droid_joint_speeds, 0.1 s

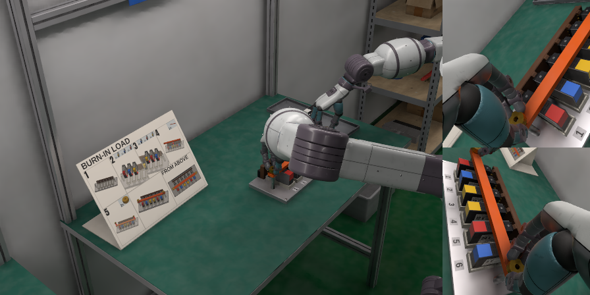R joints 139 86 -113 126 82 -50 12, 593 -352 107, 0 0 -100, 86 51 0, 18, tips 21 38 152, 33 75 153, 9 77 154. L joints 144 31 -123 110 81 -33 36, 709 -32 108, 0 1 -100, -66 75 1, 17, tips 23 -39 153, 33 -76 154, 9 -76 154. Torso joints 400. Base. Camera 289 1453 1176, 32 -78 -54, -93 -36 -3

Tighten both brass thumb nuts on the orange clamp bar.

[-0.06, -0.02, 0.05, 0.21, -0.75, -0.30, 1.40, 0.98, -0.008, -0.030, 0.013, 0.000, 0.018, 0.014, 0.002, 0.013, 0.006, -0.40, 0.14, 0.47, -0.26, 1.02, -0.22, -1.94, 0.98, 0.000, 0.000, 0.000, 0.000, 0.000, 0.000, 0.000, 0.000, 0.000, -0.001, 0.000, 0.000, 0.00]
